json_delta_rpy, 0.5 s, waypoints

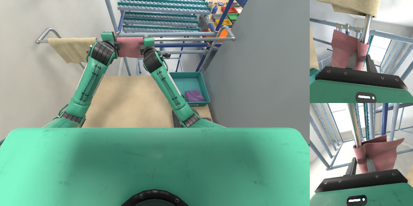R 703 50 482, 98 19 -10, -10 0 -99, 31. L 701 220 483, 96 2 -29, 29 1 96, 29. Base. Head 0 62. Camera 120 2 832, 47 0 -88, 0 -100 0

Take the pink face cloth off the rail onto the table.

{"right": {"position": {"x": 0.2, "y": 0.7, "z": 0.5}, "rotation": {"roll": 0.2, "pitch": -0.3, "yaw": 0.0}, "grip": 0.20}, "left": {"position": {"x": -0.5, "y": -0.4, "z": -0.4}, "rotation": {"roll": 0.2, "pitch": -0.1, "yaw": 0.0}, "grip": 0.20}, "head": {"pan": -0.1, "tilt": 0.0}}
